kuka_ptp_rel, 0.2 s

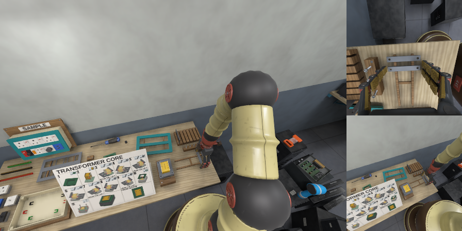R joints 16 13 37 115 13 17 -120, 413 -92 781, 0 7 -100, -100 -2 0, 105. Torso joints 186. Base. Camera 53 172 1675, 64 -15 -75, -22 -97 0

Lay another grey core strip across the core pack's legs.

GRIP(92.7)
